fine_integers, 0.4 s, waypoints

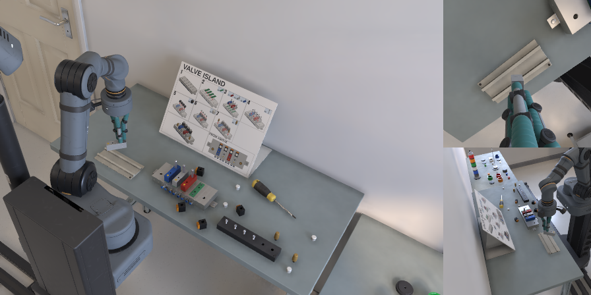R 382 264 988, 0 1 -100, 9 -100 -1, 7. Base. Camera -434 -607 2087, 63 35 -69, 55 -83 7
38157,26357,98788,-31294,-1359,-51,734,0,0,0

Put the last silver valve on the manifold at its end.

40562,12135,100961,-30732,-6330,72,0,0,-11,0
